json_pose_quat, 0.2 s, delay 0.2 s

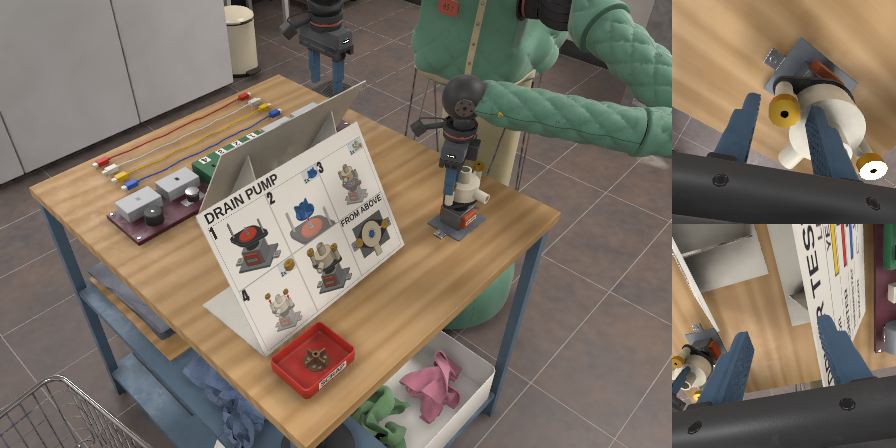R 734 -38 331, 0 0 -100, -18 -98 0, 55. L 665 242 143, 0 -1 -100, -97 -24 1, 40. Base. Camera 1681 646 948, -62 -43 -65, -57 82 0
{"right": {"position": [0.734, -0.038, 0.331], "rotation": [0.000, 0.996, -0.088, -0.002], "gripper": 0.055}, "left": {"position": [0.665, 0.242, 0.143], "rotation": [0.004, 0.787, -0.616, 0.000], "gripper": 0.040}, "base": [0.000, 0.000, 0.000]}

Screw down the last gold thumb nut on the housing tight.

{"right": {"position": [0.734, -0.039, 0.331]}, "left": {"position": [0.665, 0.242, 0.207], "rotation": [0.000, 0.787, -0.616, 0.001], "gripper": 0.080}}
